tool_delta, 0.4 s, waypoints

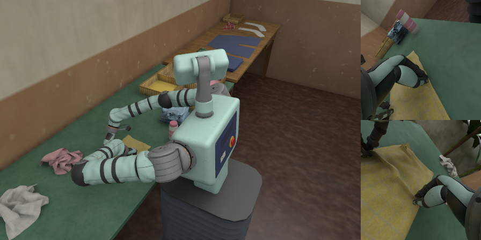R -362 1003 1034, 0 100 0, -47 0 -88, 0, tips 12 30 106, 17 42 105, 3 42 106. L -231 1004 964, 0 100 1, -48 1 -88, 0, tips 13 -33 104, 17 -39 104, 3 -42 105. Base. Camera 1016, 1 60 80, 100 -2 0

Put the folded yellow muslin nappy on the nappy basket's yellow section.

R498499493500500500500t504531486i498480490m501489495 L500500491500500500500t503474487i498514492m501509495 B500500500
